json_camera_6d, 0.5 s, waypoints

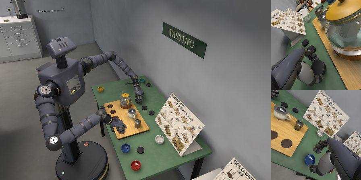R -126 295 1364, 0 82 57, 96 -17 24, 44, tips 15 17 124, 24 76 125, 6 76 125, -10 40 66, -21 39 59. L 26 97 1897, 0 83 56, -44 -51 74, 48, tips 15 -15 124, 24 -78 126, 6 -79 126, -10 -40 59, -21 -40 54. Base. Camera 1186, 0 -83 -56
{"right": {"position": [-0.126, 0.295, 1.364], "rotation": [-0.293, -0.541, 0.789, 0.956, -0.165, 0.242], "gripper": 0.044, "thumb": [0.015, 0.017, 0.124], "index": [0.024, 0.076, 0.125], "middle": [0.006, 0.076, 0.125], "ring": [-0.010, 0.040, 0.066], "little": [-0.021, 0.039, 0.059]}, "left": {"position": [0.026, 0.097, 1.897], "rotation": [-0.896, 0.249, -0.368, -0.444, -0.507, 0.739], "gripper": 0.048, "thumb": [0.015, -0.015, 0.124], "index": [0.024, -0.078, 0.126], "middle": [0.006, -0.079, 0.126], "ring": [-0.010, -0.040, 0.059], "little": [-0.021, -0.040, 0.054]}, "base": [0.000, 0.000, 0.000]}

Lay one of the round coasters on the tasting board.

{"right": {"position": [-0.126, 0.295, 1.363], "rotation": [-0.293, -0.540, 0.789, 0.956, -0.165, 0.242], "gripper": 0.044, "thumb": [0.015, 0.017, 0.124], "index": [0.024, 0.076, 0.125], "middle": [0.006, 0.076, 0.125], "ring": [-0.010, 0.040, 0.066], "little": [-0.021, 0.039, 0.059]}, "left": {"position": [0.026, 0.082, 1.887], "rotation": [-0.896, 0.249, -0.369, -0.445, -0.507, 0.738], "gripper": 0.034, "thumb": [0.016, -0.034, 0.121], "index": [0.023, -0.070, 0.125], "middle": [0.006, -0.067, 0.123], "ring": [-0.010, -0.041, 0.057], "little": [-0.021, -0.042, 0.051]}, "base": [0.000, 0.000, 0.000]}
